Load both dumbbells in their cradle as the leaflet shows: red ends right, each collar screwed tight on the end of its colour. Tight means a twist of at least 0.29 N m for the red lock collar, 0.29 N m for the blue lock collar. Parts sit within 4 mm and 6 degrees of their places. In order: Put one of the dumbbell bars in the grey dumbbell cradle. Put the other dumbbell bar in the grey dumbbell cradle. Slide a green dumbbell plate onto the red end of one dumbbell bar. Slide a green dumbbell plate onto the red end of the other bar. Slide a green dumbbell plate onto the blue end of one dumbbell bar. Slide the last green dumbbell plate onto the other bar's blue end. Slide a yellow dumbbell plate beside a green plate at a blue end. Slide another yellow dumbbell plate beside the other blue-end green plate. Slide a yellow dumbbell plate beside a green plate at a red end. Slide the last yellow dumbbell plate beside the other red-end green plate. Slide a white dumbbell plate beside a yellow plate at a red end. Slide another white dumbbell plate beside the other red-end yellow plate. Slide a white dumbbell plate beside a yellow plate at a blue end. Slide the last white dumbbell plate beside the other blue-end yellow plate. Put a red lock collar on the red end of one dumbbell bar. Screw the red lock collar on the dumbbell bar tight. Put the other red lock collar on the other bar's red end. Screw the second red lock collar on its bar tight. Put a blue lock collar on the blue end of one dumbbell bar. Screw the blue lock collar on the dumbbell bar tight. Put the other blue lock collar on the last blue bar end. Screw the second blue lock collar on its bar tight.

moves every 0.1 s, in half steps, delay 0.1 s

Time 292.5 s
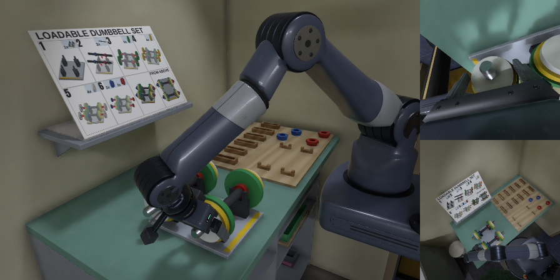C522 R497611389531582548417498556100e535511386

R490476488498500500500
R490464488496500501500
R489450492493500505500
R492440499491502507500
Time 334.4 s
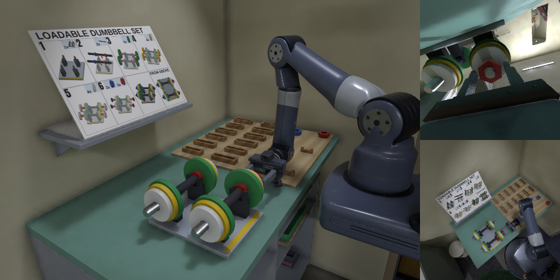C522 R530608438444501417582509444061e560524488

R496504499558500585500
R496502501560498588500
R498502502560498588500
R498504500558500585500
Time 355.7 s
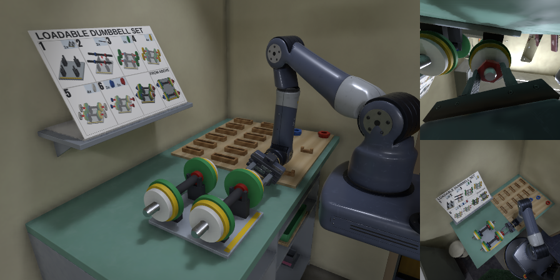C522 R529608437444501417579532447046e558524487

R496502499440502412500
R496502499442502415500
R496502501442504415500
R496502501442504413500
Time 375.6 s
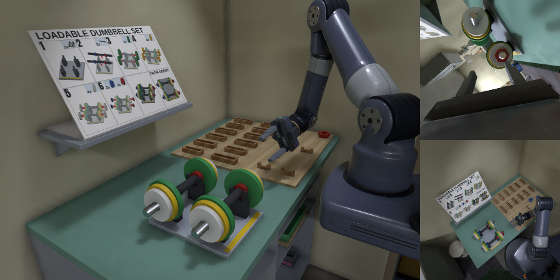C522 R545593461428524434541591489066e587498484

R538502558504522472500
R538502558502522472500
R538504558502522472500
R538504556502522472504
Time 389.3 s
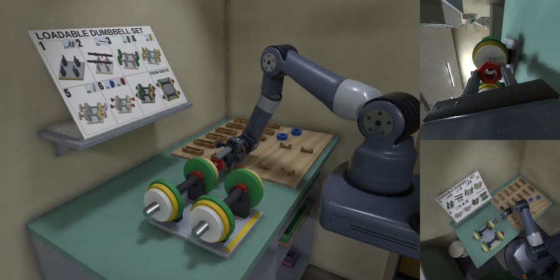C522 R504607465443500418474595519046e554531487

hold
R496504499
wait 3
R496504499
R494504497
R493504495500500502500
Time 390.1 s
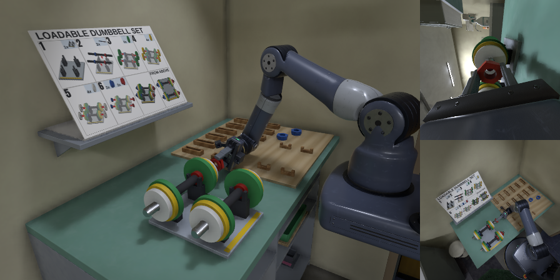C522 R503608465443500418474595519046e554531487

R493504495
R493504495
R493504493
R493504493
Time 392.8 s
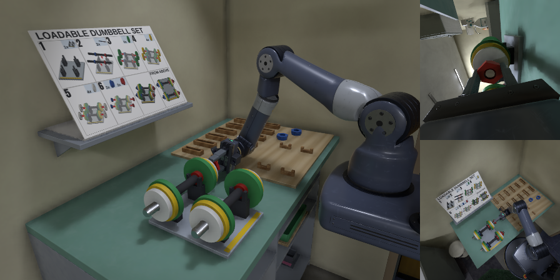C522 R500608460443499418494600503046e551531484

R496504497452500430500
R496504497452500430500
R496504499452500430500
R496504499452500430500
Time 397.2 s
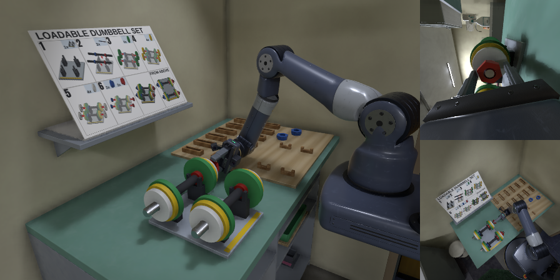C522 R500608460443500418473594519061e551531484

R496504499500500498460
R496504499500500500460
R498502500500500500460
R498502500500500500460
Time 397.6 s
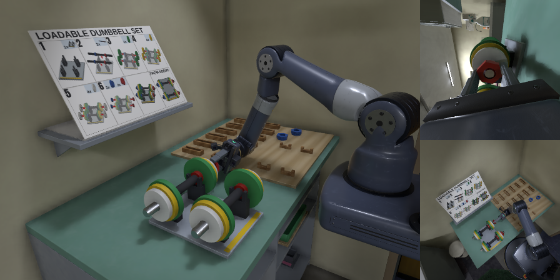C522 R500608460443500418472594519048e551531484

R496504501500500498460
R496504499500500498490
R496504499500500500490
R496504499500500500490
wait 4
R496504499475500464500
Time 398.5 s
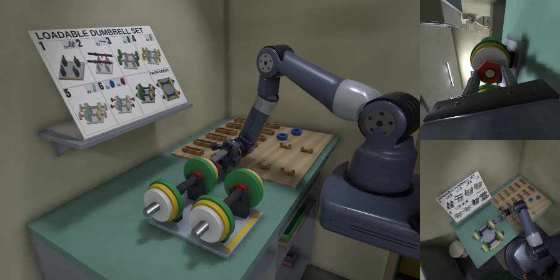C522 R500608460443500418473594519046e551531484

R496504499450500428500
R496504499440500414500
R496504499440500414500
R496504499440500414500
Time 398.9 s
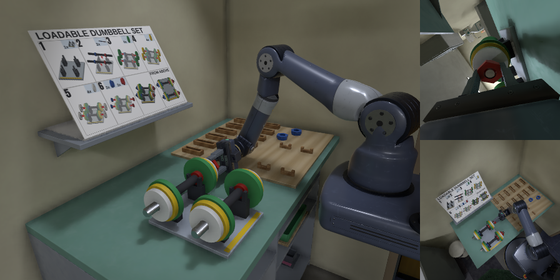C522 R500608460443500418522596485046e551531484

R496504499440500414500
R496504499438500414500
R496504499438502414500
R496504501440502414500
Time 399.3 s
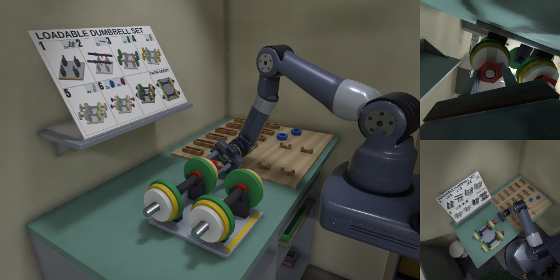C522 R499608460443500418572549451046e550531484

R496504501440502414500
R496504501440502414500
R496504501440502414500
R494504501440502414500
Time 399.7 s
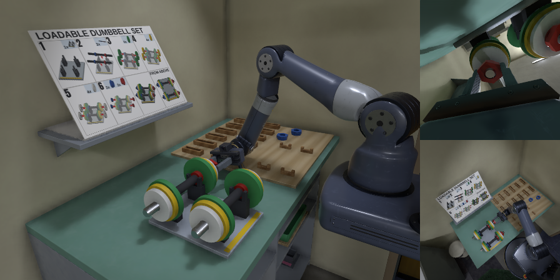C522 R500608459444500417579473446046e550531484

R494504501440502414500
R494504501440502414500
R496504501445502419500
R496504501465502448500
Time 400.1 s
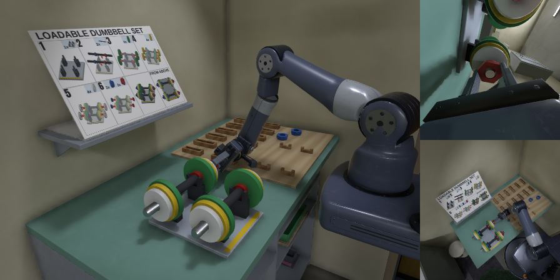C522 R499608459444500417541413472046e550531484

R496504501487502482500
hold
R496504501500502500500
R496504501500502500515
hold
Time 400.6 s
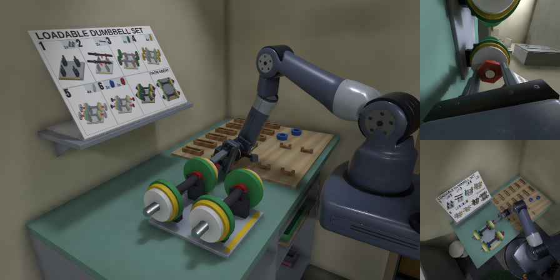C522 R499608459444500417527406482046e550531484

hold
hold
R496504499505500507500
R496504499525500536500
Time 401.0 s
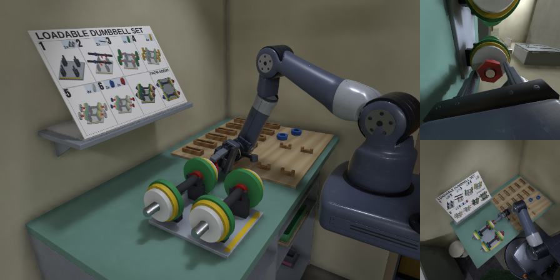C522 R499608459443500418527406482061e550531484

R498504500547500568500
R498504500557500581500
R498504502560500586500
R496502499560500586500
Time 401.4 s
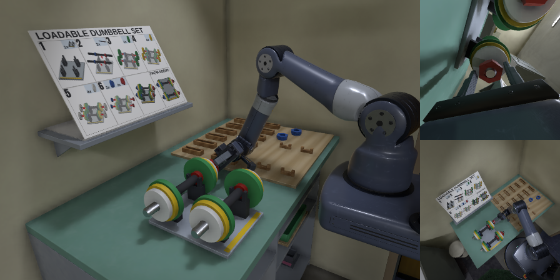C522 R499608459443500418562434457061e550531484

R496502499560500586500
R498504500560500586500
R498504500558500585500
R498504500558500585500
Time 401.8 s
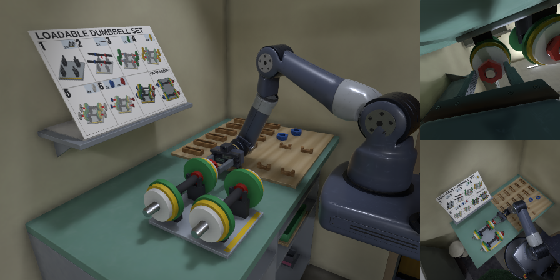C522 R499608459443500418582506443061e550531484

R496504499560500586500
R496504501560500586500
R496504499560500586500
R498504500558500584500
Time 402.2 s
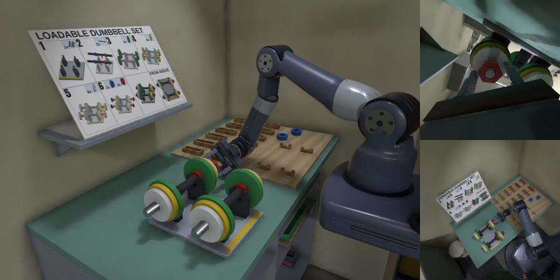C522 R499608459443500418554575462061e550531484

R498502500560500586500
R498502502560500586500
R496504499555500579500
R496504499535500550500
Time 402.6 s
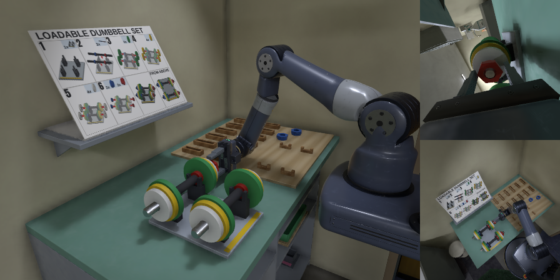C522 R499608459443500418495600504061e550531484

hold
R498504500502500502500
R498504500500500500460
R498504500500500500460
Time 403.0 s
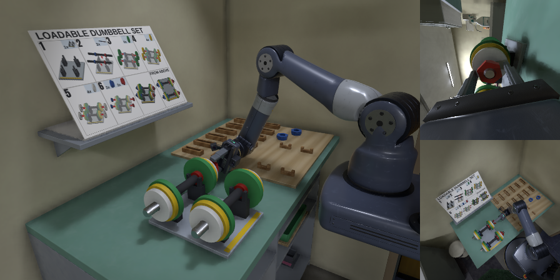C522 R499608459443500418473594519061e550531484

R496504499500500498460
R496504501500500498460
R496504501500500500490
R496504501500500500490
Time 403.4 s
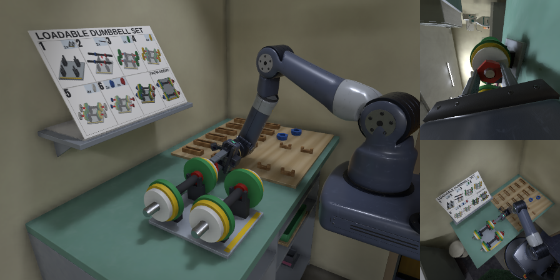C522 R499608459443500418472594519046e550531484

R496504501500500498490
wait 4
R496504499475500464500
R496504499450500428500
R496504499442500415500
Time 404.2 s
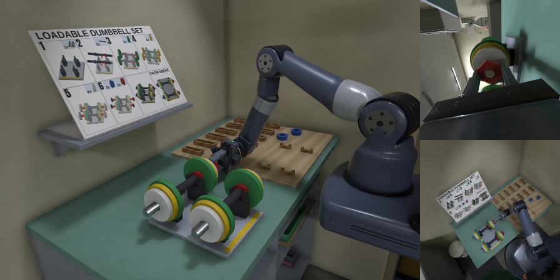C522 R499608459443500418491599506046e550531484

R496504499440500414500
R496504499440500414500
R496504499440500414500
R496504499440500414500
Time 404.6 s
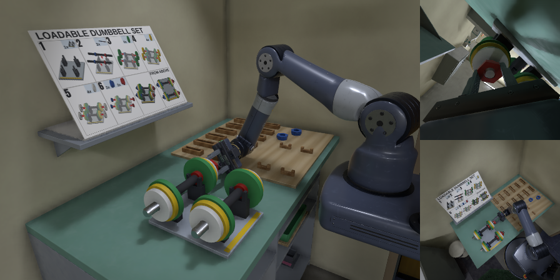C522 R499608459443501418551578465046e550530484

R496504499440500416500
R496504499438502414500
R496504499438502414500
R496504499440502414500
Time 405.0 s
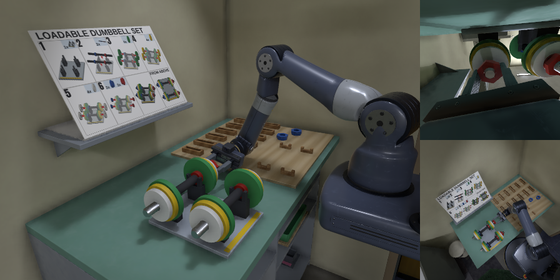C522 R499608459444500417582512444046e550531484

R496504499440502414500
R496504499440502414500
R496504501440502414500
R496504501440502412500
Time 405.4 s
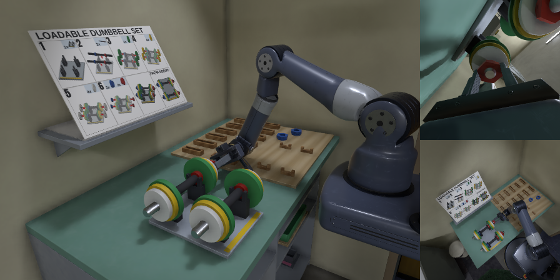C522 R499608459443500418565438455046e550531484

R496504501443502419500
R496504501465502450500
R496504501489500482500
hold
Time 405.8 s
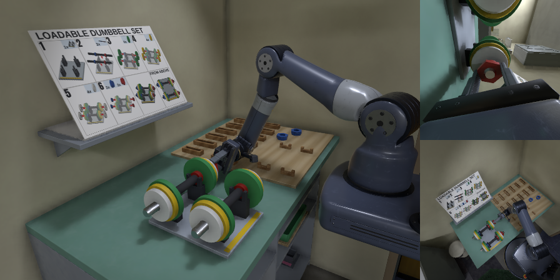C522 R499608459443500418527406481046e550531484

hold
R496504499500500500500
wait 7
R496504499500500500515
hold
hold
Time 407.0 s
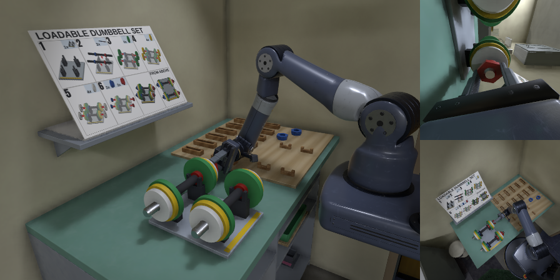C522 R499608459443500418527405481047e550531484

hold
hold
R498504500515500522500
R498504502540500557500
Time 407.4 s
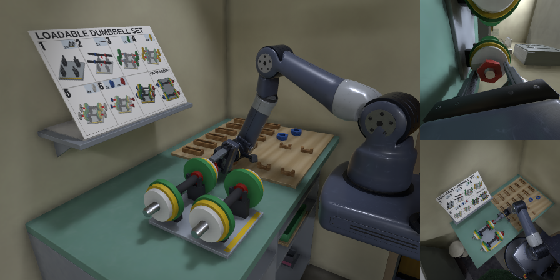C522 R499608459443500418527405482061e550531484

R496504501555500579500
R496504501560500586500
R496504499560500586500
R498502500560500586500
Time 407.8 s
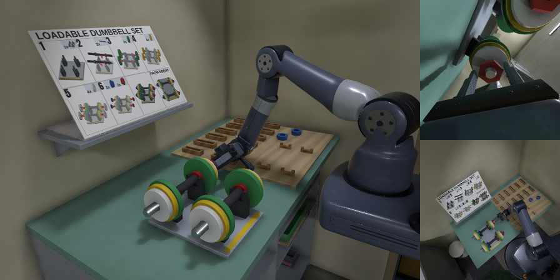C522 R499608459443500418568443453061e550531484

R498502500558500585500
R498504500558500585500
R496504499558500585500
R496504499560500586500
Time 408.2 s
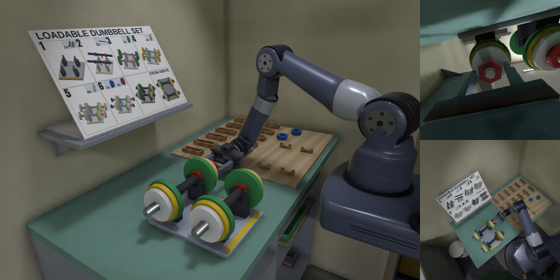C522 R499608459443500418581518444061e550531484

R496504499560500586500
R498504500560500586500
R498504502560500586500
R498504502560500586500
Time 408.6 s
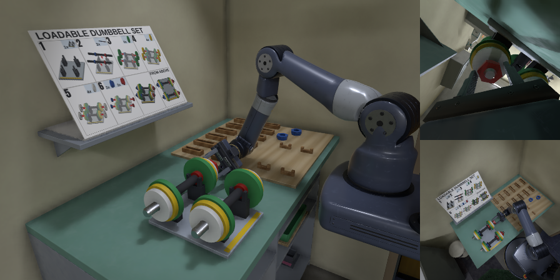C522 R499608459443500418547582467061e550531484

R496504499560500586500
R496504499558500585500
R496502499543500563500
R498502500520500527500
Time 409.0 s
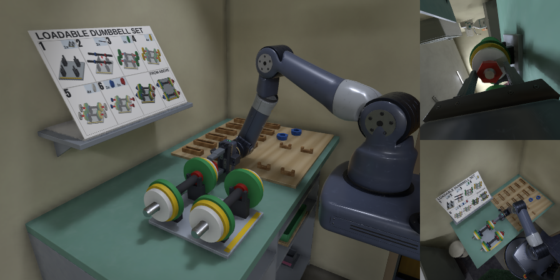C522 R499608459443499418485598510061e550531484

hold
R496504499500500500460
R496504499500500500460
R498504500500500500460
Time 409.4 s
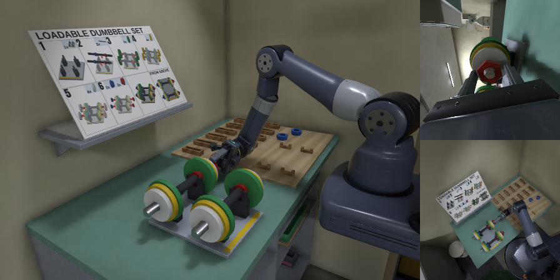C522 R499608459443500418473594519059e550531484

R498504500500500498460
R498504502500500498490
R498504502500500500490
R498504502500500500490
hold
